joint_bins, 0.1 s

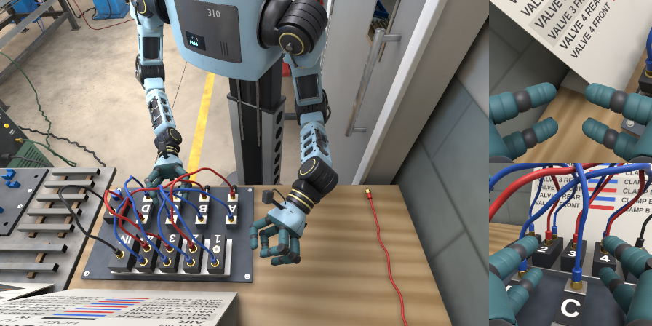R joints 0 24 -52 98 52 15 51, 438 51 957, 73 68 2, 68 -73 5, 60, tips 19 -38 131, 19 38 131, -19 38 131, -19 -38 131. L joints -19 3 30 121 55 -49 11, 481 364 1008, 93 -14 -35, -32 -78 -54, 22, tips 19 19 109, 19 -19 109, -19 -19 109, -19 19 109. Torso joints 806. Base. Camera 670 483 1591, -52 -38 -77, -53 84 -6

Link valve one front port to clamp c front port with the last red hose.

127 130 127 130 128 128 128 137 128 128 128 128 128 128 128 128 128 128 128 128 132 121 127 135 101 123 140 49 128 128 128 128 128 128 128 128 128 128 128 128 128 128 128 128
